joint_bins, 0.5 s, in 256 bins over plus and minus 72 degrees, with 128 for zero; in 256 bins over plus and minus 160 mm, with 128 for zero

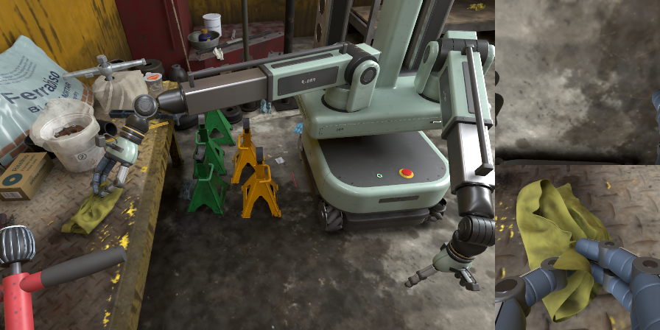R joints 74 90 211 40 -49 41, 377 -901 475, 65 -50 -57, -64 -77 -5, 0, tips 0 -5 144, 12 7 145, -12 12 147. L joints -20 72 157 0 -72 110, 566 -18 196, 0 0 -100, 0 -100 0, 126, tips 0 75 145, 12 -74 147, -12 -74 147. Torso joints 106. Camera 916 -546 1024, -73 3 -68, 8 100 -4

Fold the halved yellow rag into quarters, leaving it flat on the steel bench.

128 129 128 128 128 129 0 128 128 128 128 128 128 128 129 127 128 128 128 128 128 128 255 128 128 128 128 128 128 128 128 128 128
